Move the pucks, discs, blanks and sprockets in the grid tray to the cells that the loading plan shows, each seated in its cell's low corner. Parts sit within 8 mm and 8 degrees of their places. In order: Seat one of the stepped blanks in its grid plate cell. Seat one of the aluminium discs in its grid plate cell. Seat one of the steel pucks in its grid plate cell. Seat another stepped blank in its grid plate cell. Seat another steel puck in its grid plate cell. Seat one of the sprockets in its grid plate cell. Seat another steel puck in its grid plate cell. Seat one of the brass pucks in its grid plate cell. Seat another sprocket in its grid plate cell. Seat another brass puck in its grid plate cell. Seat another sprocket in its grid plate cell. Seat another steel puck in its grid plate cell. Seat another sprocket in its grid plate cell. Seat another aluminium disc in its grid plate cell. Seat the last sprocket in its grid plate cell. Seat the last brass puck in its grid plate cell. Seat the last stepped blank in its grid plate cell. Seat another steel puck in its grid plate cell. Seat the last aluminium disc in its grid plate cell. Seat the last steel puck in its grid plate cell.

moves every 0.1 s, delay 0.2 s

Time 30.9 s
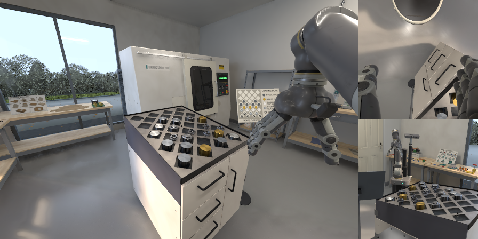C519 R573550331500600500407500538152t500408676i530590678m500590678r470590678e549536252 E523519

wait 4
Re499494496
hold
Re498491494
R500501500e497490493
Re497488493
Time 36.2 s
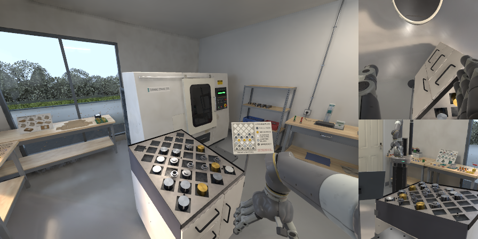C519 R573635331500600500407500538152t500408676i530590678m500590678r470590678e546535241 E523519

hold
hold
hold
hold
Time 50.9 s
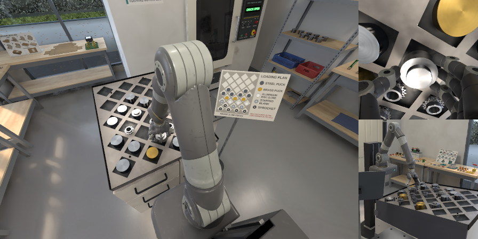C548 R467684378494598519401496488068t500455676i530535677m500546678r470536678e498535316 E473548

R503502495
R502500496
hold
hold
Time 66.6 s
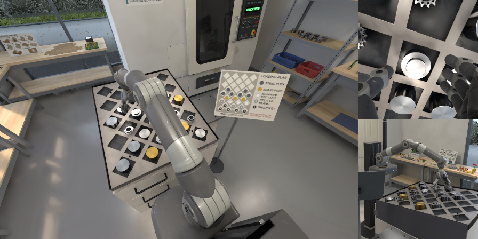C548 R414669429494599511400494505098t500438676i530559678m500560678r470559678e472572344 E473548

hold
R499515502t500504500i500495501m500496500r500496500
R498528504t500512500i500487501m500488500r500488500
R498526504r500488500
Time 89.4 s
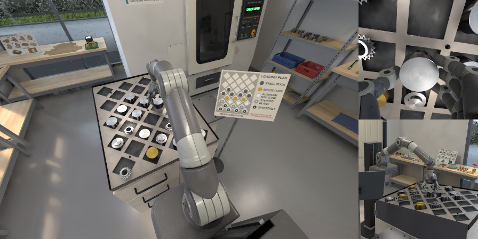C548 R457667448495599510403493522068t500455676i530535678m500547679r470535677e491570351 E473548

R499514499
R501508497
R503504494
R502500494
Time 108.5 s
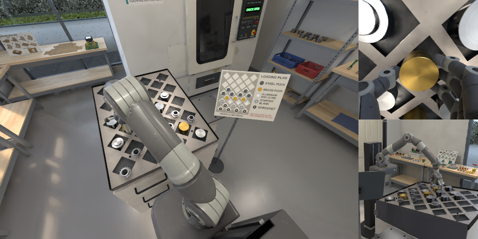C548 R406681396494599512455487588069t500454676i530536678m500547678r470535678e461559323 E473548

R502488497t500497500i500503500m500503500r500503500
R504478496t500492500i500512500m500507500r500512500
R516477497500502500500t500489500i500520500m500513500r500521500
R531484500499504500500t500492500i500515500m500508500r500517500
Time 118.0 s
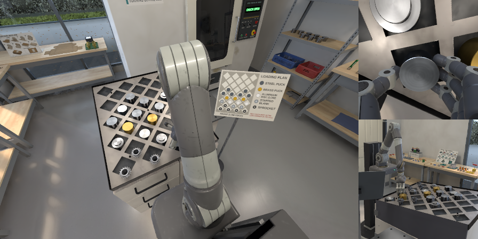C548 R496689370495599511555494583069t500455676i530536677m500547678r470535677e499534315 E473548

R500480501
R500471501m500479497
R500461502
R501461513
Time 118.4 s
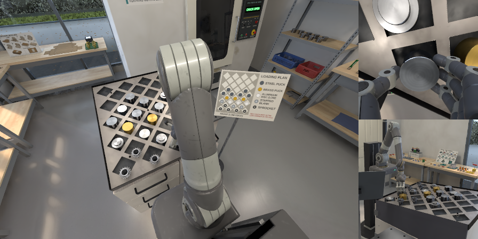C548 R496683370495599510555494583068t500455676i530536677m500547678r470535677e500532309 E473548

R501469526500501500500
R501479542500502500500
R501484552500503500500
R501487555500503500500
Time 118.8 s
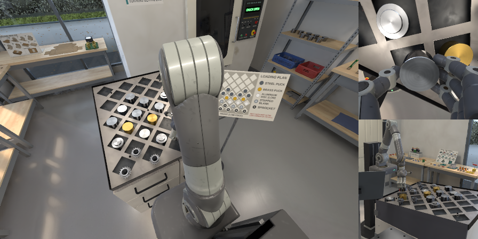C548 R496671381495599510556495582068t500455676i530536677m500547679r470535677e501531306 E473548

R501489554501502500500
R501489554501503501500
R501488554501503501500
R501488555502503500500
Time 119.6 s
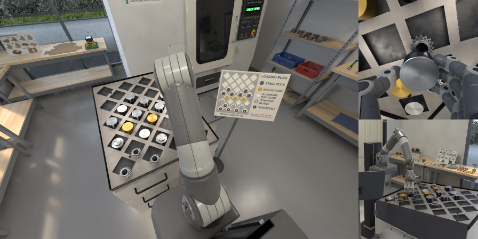C548 R496666430495599509564496577068t500456676i530536678m500547679r470535678e493551336 E473548

R501487553502503500500e505535534
R501487548502503500500
R501488543502502501500
R500490538502502501500
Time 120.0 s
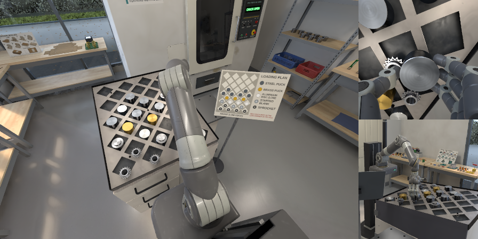C548 R497664452495600509567497574068t500456676i530536678m500547679r470535678e495568351 E473548

R500497532
R499506524502501500500
R498514513
R498517505
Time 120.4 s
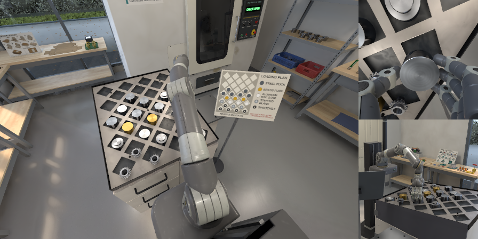C548 R497665466495599509568497573068t500456676i530536678m500547679r470535678e499582360 E473548

R498515502
R500512500
R501507497
R502503494
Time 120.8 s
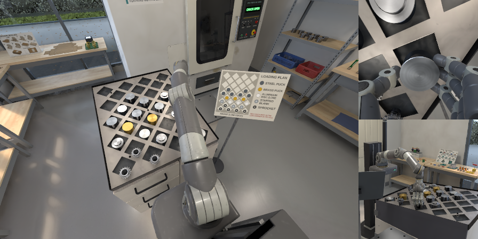C548 R496676469495599510569496573068t500456676i530536678m500547679r470535678e500591364 E473548

R501498495
R501497496
R501497498
hold
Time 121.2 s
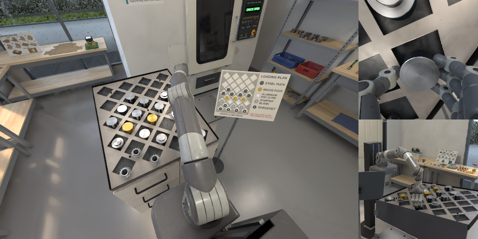C548 R497679468495599511569496573068t500456676i530536678m500547679r470535678e499590363 E473548

hold
R501501498t500519496i500492498m500487498r500493498
R501500498t500503500i500499500m500498500r500499500
Rt500499500i500501500m500501500r500501500
R501497499t500498500i500502500m500502500r500502500
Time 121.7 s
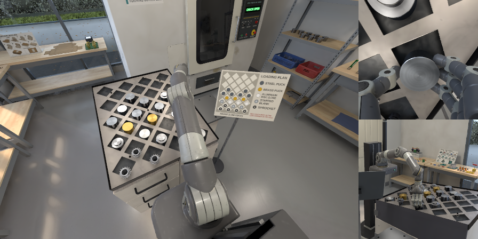C548 R497679468495599511569495573069t500456676i530537677m500547679r470535677e499589363 E473548

R501487498t500497500i500503500m500503500r500504500
R502478495t500495500i500509500m500506500r500509500
R507478486500502501500t500486499i500517500m500512499r500518500
R512485476500505501500t500489499m500508499
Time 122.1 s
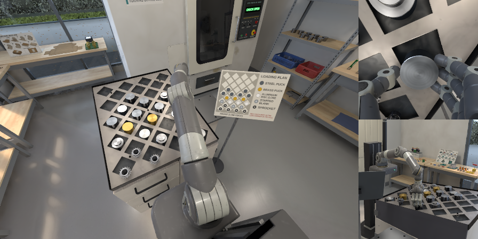C548 R497676467495599511569496573074t500452676i530539678m500550679r470538678e499588363 E473548

R516493467499507501500t500493500i500509500m500502500
R519499462499508500500t500498500m500497500
R521503460499509500500
R520504459499509501500
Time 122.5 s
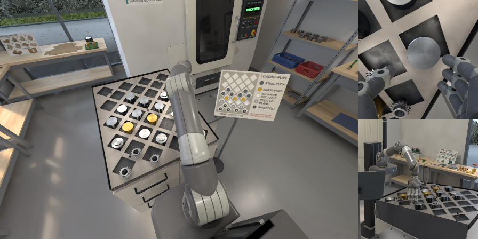C548 R502670458494599511573496568094t500442675i530555678m500559678r470555678e498572356 E473548

R520505459498509501500
R521505460498508501500
R521505460499508501500
R520506461499509501500
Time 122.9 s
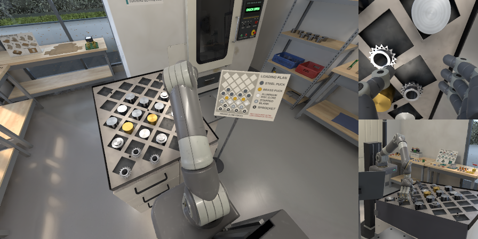C548 R512672438494599511583498556092t500441676i530556678m500556678r470556678e499555343 E473548

R515509470498507500500
R510511481498504500500
R505508491499502500500
hold
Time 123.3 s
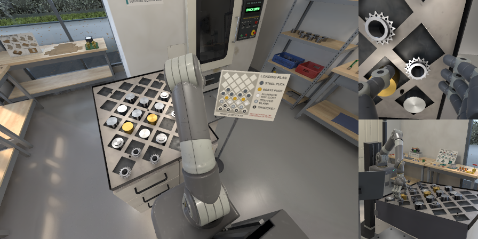C548 R520675423494599511589500546092t500441676i530556678m500556678r470556678e501550338 E473548

hold
hold
R499514502t500505500i500495500m500496500r500495500
R499527503t500513500i500488500m500488500r500487500
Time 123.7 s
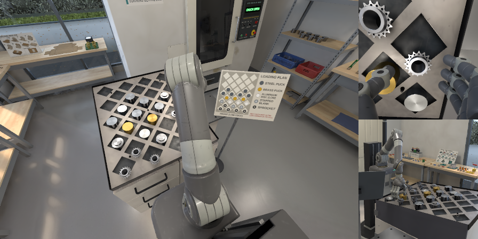C548 R521677421494599511589500545092t500441676i530556678m500556678r470556678e501549338 E473548

R499525503i500488500m500488500
R500514502t500512500i500488500m500488500r500488500
R500505500t500512500i500488500m500488500r500488500
Rt500502500i500488500m500488500r500488500
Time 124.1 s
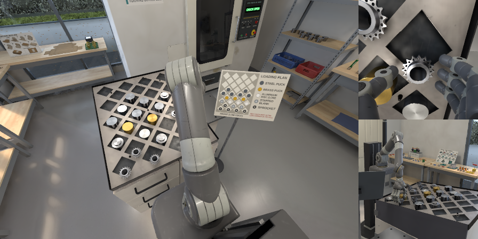C548 R521686422495599510589500545071t500452676i530545678m500545678r470544678e501554342 E473548

Rt500504500i500499500m500497500r500499500
Rt500515497i500497499m500492498r500498499
Rt500527494i500493498m500487497r500493498
R500500500t500530492i500490497m500483496r500490497
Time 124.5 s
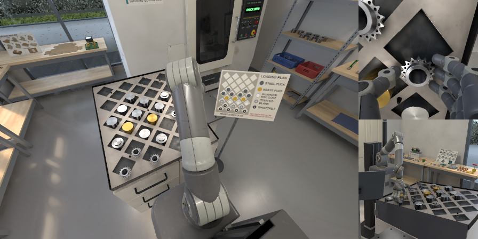C548 R520686422495599511589500545065t500454676i530536678m500542679r470535678e501554343 E473548

R501498500t500529492i500488498m500476496r500488498
R502493500m500474495
R501485500t500528492i500489498
R501474500
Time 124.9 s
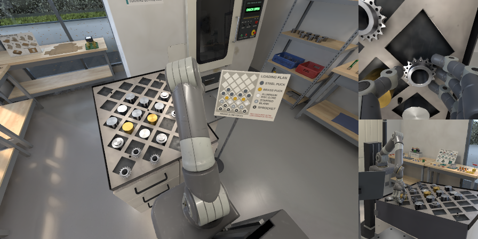C548 R520686422494599510589500545062t500459675i530532677m500545678r470532677e501554342 E473548

R500468498
R496471487500499500500
R492478475500498500500
R488488464500497499500
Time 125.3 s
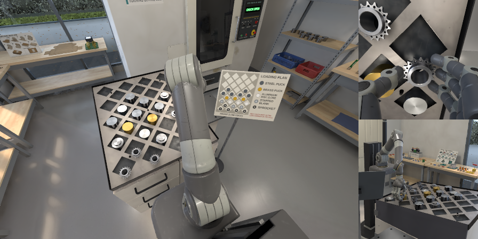C548 R520676422494599511589500545062t500459675i530532677m500544678r470532677e501550338 E473548

R485496457500497499500
R484501455499496500500
R485503455499496500500
R485504455500496499500
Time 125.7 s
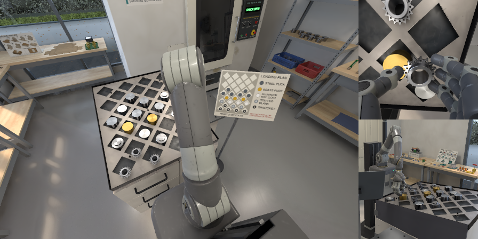C548 R516671407495599511587499549062t500459675i530532677m500544678r470532677e500540325 E473548

R484503455500496499500
R483503454499497500500
R484504455499497500500
R484504456499496500500
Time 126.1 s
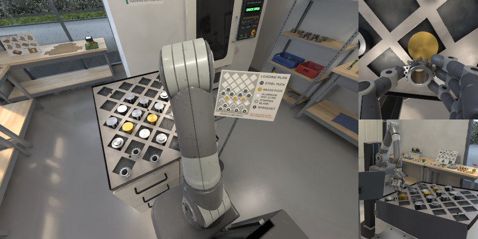C548 R509672387495599512584498554062t500459675i530532677m500544678r470532677e501532312 E473548

R485504457499496500500
R488508466500497500500
R491515478500498500500
R494522491
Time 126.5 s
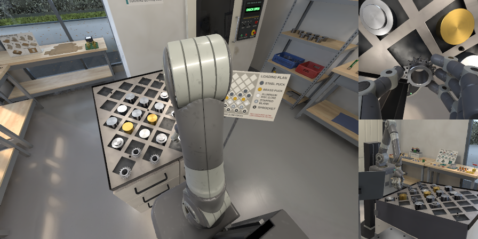C548 R501675366494599511581498559062t500459675i530532677m500544678r470532677e505527298 E473548

R498525500
R500523502
R500519501
R501514498500500500500
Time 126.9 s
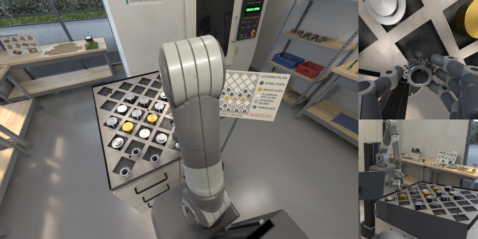C548 R499685362495599511580498560062t500459675i530532677m500544678r470532677e501531307 E473548

R502510496
R502506496
R502504497
hold
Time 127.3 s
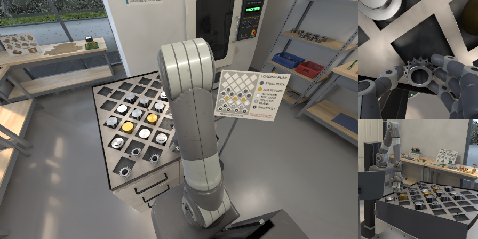C548 R499691361495599511580498560062t500459675i530532677m500544678r470532677e501533312 E473548

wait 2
Rt500515497i500495499m500487498r500494499
Rt500499500i500499500m500499500r500499500
R500500499t500499500i500501500m500501500r500501500
R500497499t500498500i500503500m500503500r500503500
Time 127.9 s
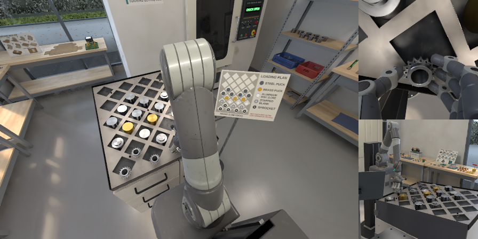C548 R500692361495599511580498560063t500459675i530532677m500545678r470532677e501533313 E473548

R501485497t500497500i500504500m500504500r500504500
R503472498t500492500i500512500m500507500r500513500
R512472506t500484500i500521500m500514499r500520500
R522480516t500484500i500521500m500515499r500521500
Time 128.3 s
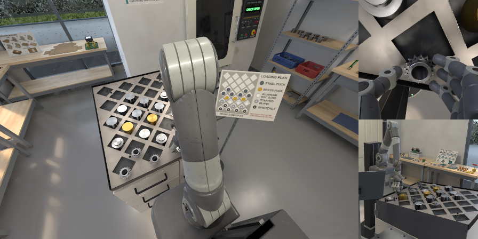C548 R500687360495599511580498560070t500456675i530536678m500548679r470536678e501532309 E473548

R532489527i500514500m500508499r500514500
R538493533t500494500m500501500
R540496534m500498500
R541498535
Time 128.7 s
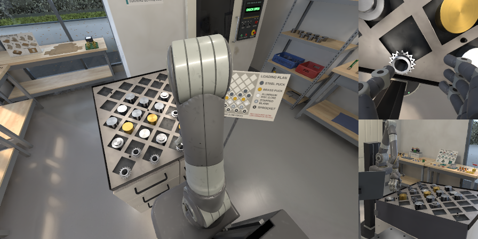C548 R511679368494599511580498560099t500440676i530558678m500562678r470558678e505529304 E473548

R541499535
R539500533e506513527
R530504526e504512525
R520507518
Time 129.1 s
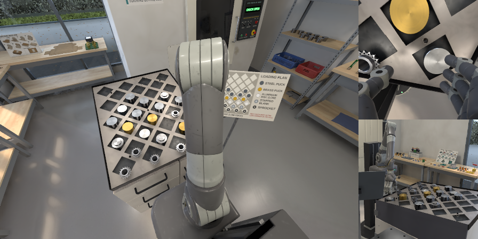C548 R531678385494599510580499560098t500439676i530559678m500560678r470559678e509535319 E473548

R510505510
hold
hold
hold
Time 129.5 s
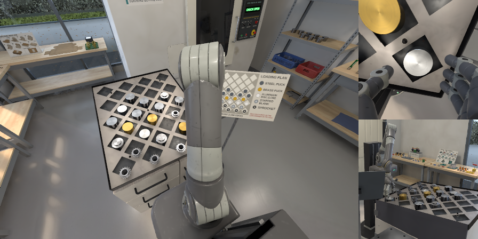C548 R536681391494599510580498560099t500439676i530559678m500560678r470559678e511538325 E473548

R499516502t500505500i500495500m500495500r500495500
R499531503t500513500i500488500m500487500r500488500
R499528503t500512500i500488500m500487500r500488500
R499516501i500488500m500488500r500488500
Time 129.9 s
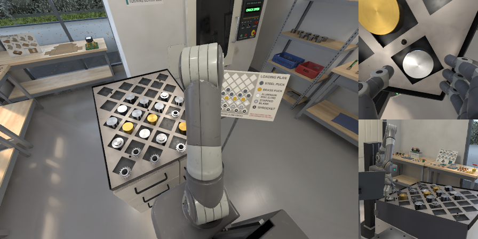C548 R536685391495599511580498560094t500441676i530557678m500558678r470556678e511539327 E473548

R499506499t500509500i500488500m500488500r500488500
Rt500499500i500488500m500488500r500488500
Rt500504500i500499500m500498500r500499500
Rt500516498i500497499m500493499r500497499
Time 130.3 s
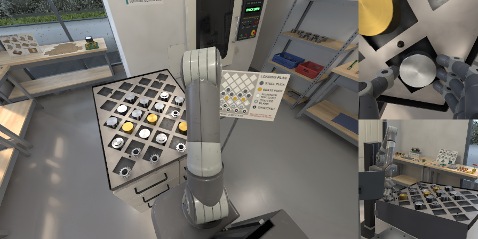C548 R536692392495599511580498560071t500451676i530539678m500545678r470539678e512543333 E473548

Rt500528494i500493498m500488498r500493498
R500499501t500530493i500490498m500484497r500490498
R501497501t500530493i500486498m500475496r500488498
R500492500m500474496r500487498
